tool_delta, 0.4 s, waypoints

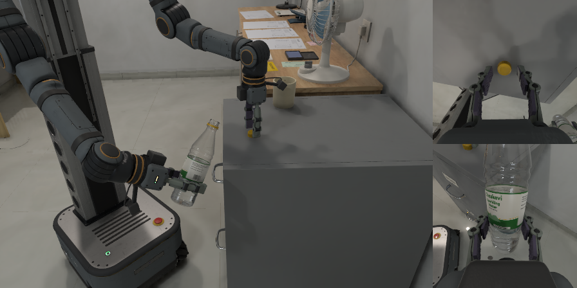R -77 507 655, 74 55 38, 53 -14 -84, 54. L 91 507 922, -1 100 0, 27 1 -96, 52. Camera 536, -2 52 85, 100 4 0

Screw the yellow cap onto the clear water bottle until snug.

R501500499500500500491 L500499508500501500500
